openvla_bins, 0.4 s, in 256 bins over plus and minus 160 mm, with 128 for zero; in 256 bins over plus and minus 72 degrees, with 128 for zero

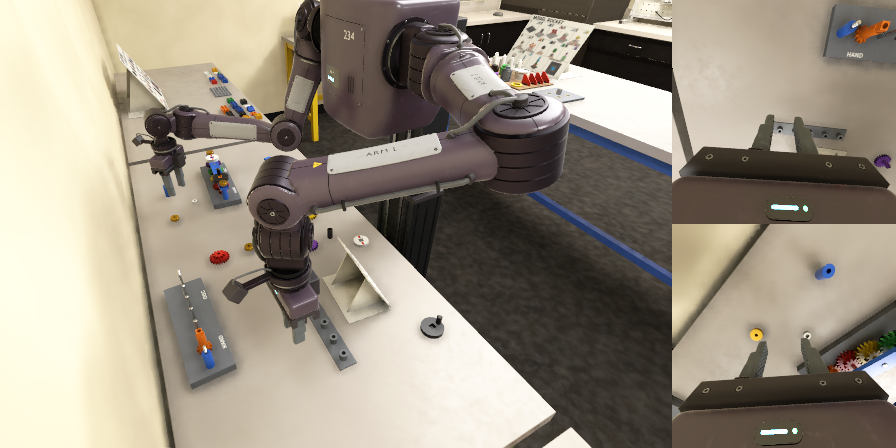R -494 -114 1167, 0 80 60, 19 -59 79, 48. L -73 181 654, -1 80 60, -49 -53 69, 28. Base. Camera 699, 0 -80 -60

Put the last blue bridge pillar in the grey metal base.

88 102 165 128 132 131 99 128 128 128 128 128 128 65 128 128 128
